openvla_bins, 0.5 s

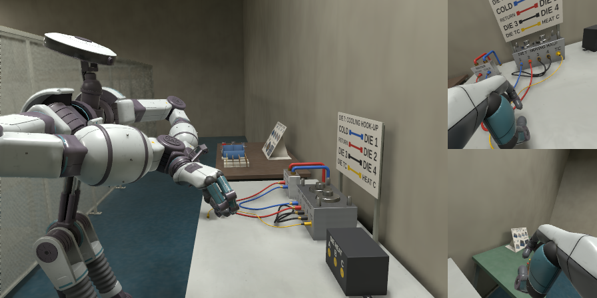R 16 158 806, 53 84 -8, 30 -28 -91, 9, tips 24 38 134, 26 79 136, 9 54 93. L -22 248 1573, 15 99 -1, -95 14 -29, 8, tips 24 -38 133, 26 -79 136, 8 -55 93. Base. Camera 619, -3 -98 -19

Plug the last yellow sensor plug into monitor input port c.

128 128 128 128 128 128 18 128 128 128 128 128 128 128 128 128 97 164 156 137 184 146 17 128 128 128 128 128 128 128 128 128 128 128 128
